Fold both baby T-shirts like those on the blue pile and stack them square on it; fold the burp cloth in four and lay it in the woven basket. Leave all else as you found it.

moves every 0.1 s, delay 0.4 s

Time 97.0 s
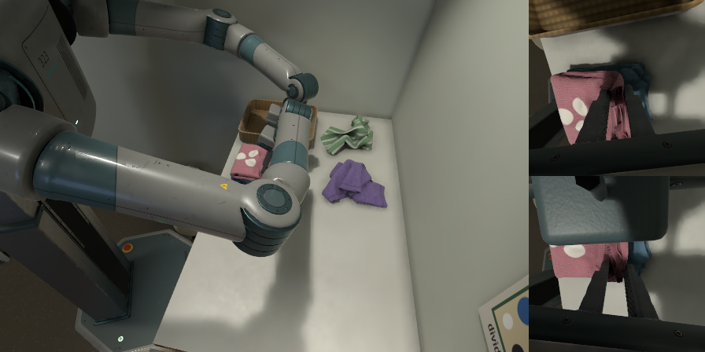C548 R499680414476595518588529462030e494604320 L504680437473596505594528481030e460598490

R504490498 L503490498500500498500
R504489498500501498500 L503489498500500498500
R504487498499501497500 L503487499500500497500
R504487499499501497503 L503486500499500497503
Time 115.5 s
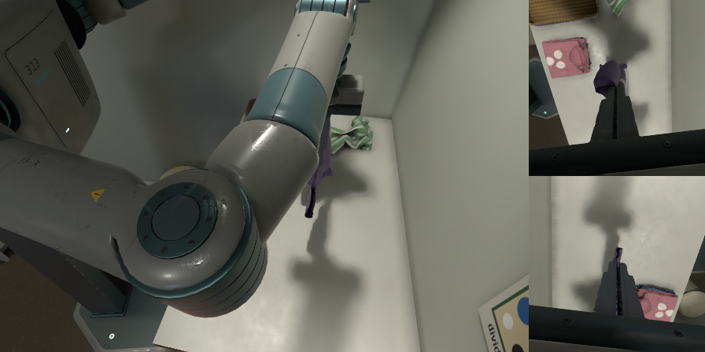C548 R522609357507600498402507520003e481558283 L533585411507600499598493480002e477541477

hold
hold
B500496494
B498485480
B496471462
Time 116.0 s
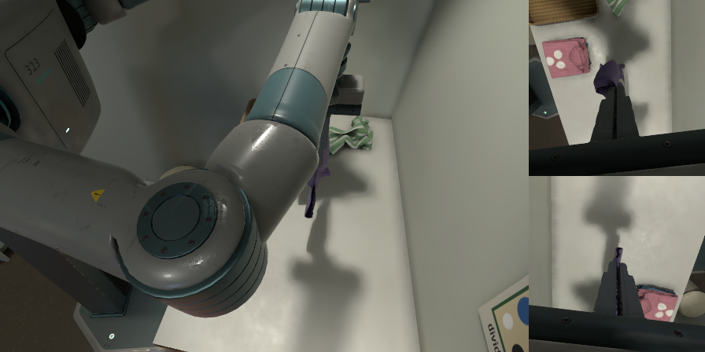C548 R522609357507600498402507520003e481558283 L533585411507600499598493480002e477541477

L498498492502500500500 B495461449
B495457443
B495458444
B495466454
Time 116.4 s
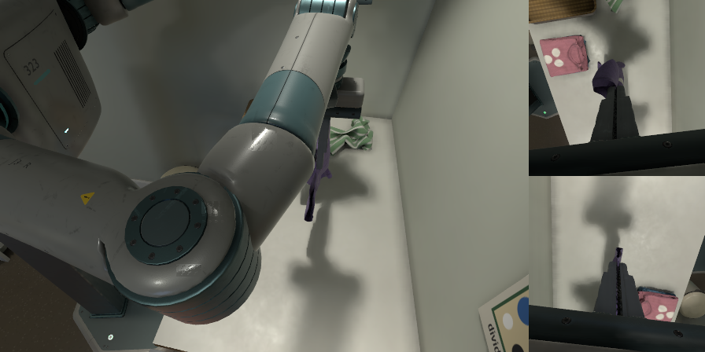C548 R521609352507600497403507522003e479558277 L533586406507600497597492478002e479541471

B497479471
B499492488
hold
hold
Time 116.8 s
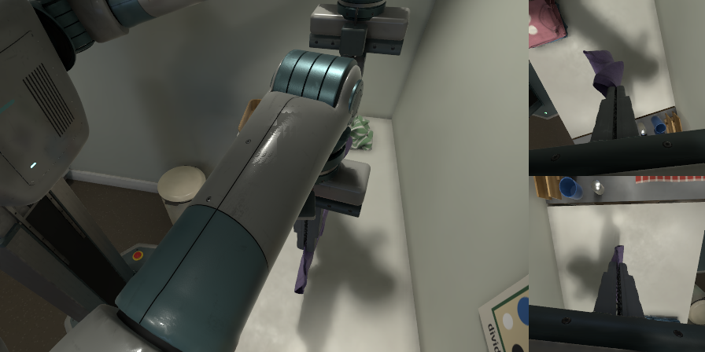C548 R511610305506600498408506538003e457558241 L532585356507600499592493462002e490541433

hold
hold
hold
hold
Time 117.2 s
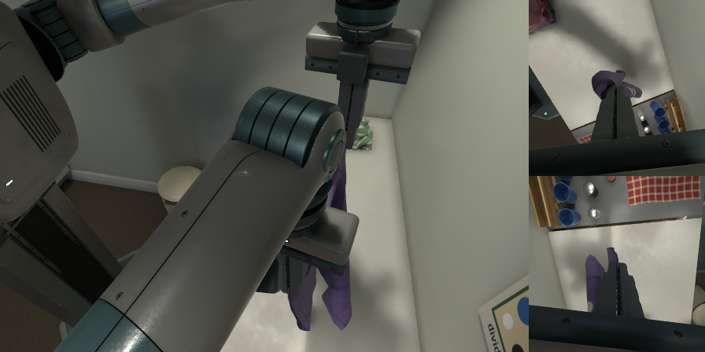C548 R506609295506600497410507542003e450558232 L530585344507600497590493457002e492541422

hold
hold
hold
hold
